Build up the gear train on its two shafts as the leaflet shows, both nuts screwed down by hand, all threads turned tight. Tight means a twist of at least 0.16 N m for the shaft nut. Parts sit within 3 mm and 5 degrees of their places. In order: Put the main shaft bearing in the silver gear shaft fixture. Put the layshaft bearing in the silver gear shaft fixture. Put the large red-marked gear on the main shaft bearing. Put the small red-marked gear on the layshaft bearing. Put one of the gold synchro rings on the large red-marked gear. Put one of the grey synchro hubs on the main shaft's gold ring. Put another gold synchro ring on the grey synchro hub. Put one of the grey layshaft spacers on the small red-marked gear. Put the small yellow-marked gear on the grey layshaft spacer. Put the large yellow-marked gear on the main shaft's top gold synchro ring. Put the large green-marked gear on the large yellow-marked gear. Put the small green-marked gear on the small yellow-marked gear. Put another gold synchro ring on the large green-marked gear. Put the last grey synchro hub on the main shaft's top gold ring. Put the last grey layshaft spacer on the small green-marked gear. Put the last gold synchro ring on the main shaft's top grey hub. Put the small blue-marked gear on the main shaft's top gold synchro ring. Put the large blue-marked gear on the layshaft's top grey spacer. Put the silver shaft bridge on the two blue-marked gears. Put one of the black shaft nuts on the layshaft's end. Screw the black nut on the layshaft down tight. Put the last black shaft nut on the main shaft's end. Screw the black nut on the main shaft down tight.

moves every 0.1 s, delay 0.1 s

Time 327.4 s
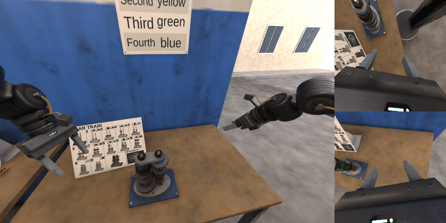C530 R575588363463576553582500557070e646542285 L424583308530595491469501405071e368506259 E489530

done
